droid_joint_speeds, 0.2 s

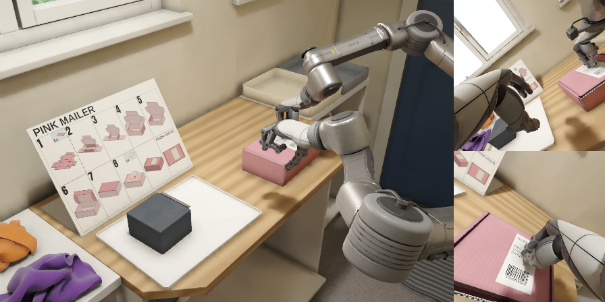R joints 114 41 -103 80 -94 63 -104, 706 -41 890, -1 1 -100, 98 -18 -1, 0, tips 18 47 133, 26 55 136, 6 52 133, -11 47 60. L joints 98 88 -90 141 39 -59 89, 599 222 987, 40 -6 -91, -90 13 -41, 59, tips 12 -13 134, 25 -88 135, 6 -89 135, -11 -43 72. Torso joints 508. Base. Camera 169 1100 1591, 48 -71 -52, -83 -56 0

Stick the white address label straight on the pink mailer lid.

[0.01, 0.01, 0.01, 0.00, 0.00, 0.01, 0.00, 1.00, 0.000, 0.000, 0.000, 0.000, 0.000, 0.000, 0.000, 0.000, 0.000, 0.000, 0.000, 0.000, 0.01, -0.01, 0.00, -0.01, 0.01, 0.00, 0.00, 0.43, 0.000, 0.000, 0.000, 0.000, 0.000, 0.000, 0.000, 0.000, 0.000, 0.000, 0.000, 0.000, -0.001, 0.000, 0.000, 0.00]
